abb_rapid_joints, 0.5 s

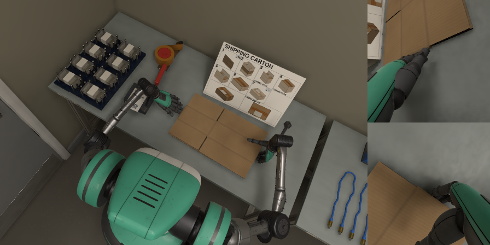R joints 51 49 -32 89 -114 103 -62, 535 -281 875, 7 70 -71, -7 -71 -70, 96, tips 15 -12 123, 21 107 124, 4 108 125, -13 107 122, -28 104 102. L joints 37 33 -18 93 58 -89 -53, 533 229 827, 6 20 -98, -32 93 17, 28, tips 56 -104 75, 26 -140 101, 4 -153 103, -18 -145 98, -39 -123 85. Torso joints 229. Base. Camera -67 -82 2122, 41 12 -91, 44 -90 8
T_ROB_R: MoveAbsJ [50.7,48.9,-32.2,89.2,-113.5,102.5,-61.9], vmax, fine, tool0;
T_ROB_R: g_MoveTo 96.0;
T_ROB_R: Set_thumb [15.0,-12.0,123.1];
T_ROB_R: Set_index [21.2,107.0,123.7];
T_ROB_R: Set_middle [4.2,108.3,125.0];
T_ROB_R: Set_ring [-12.5,106.7,121.6];
T_ROB_R: Set_little [-28.2,104.4,102.2];
T_ROB_L: MoveAbsJ [37.3,32.6,-17.9,93.1,57.8,-89.3,-52.5], vmax, fine, tool0;
T_ROB_L: g_MoveTo 28.0;
T_ROB_L: Set_thumb [55.9,-103.5,74.9];
T_ROB_L: Set_index [26.2,-140.4,100.9];
T_ROB_L: Set_middle [3.8,-152.6,103.1];
T_ROB_L: Set_ring [-17.9,-144.7,97.5];
T_ROB_L: Set_little [-39.5,-123.2,85.0];
Set_torso [229.4];
Set_base [0.0,0.0,0.0];

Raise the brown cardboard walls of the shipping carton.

T_ROB_R: MoveAbsJ [52.8,49.1,-32.3,90.2,-112.2,104.2,-60.7], vmax, fine, tool0;
T_ROB_R: Set_thumb [14.9,-11.9,123.1];
T_ROB_R: Set_index [21.1,104.7,124.8];
T_ROB_R: Set_middle [4.1,104.9,126.1];
T_ROB_L: MoveAbsJ [37.4,32.6,-18.0,93.0,57.7,-89.4,-52.6], vmax, fine, tool0;
T_ROB_L: g_MoveTo 28.6;
T_ROB_L: Set_thumb [56.0,-103.6,74.9];
T_ROB_L: Set_index [26.9,-143.0,97.3];
T_ROB_L: Set_middle [5.9,-154.7,100.1];
T_ROB_L: Set_ring [-17.2,-144.4,97.5];
T_ROB_L: Set_little [-39.8,-123.2,85.4];
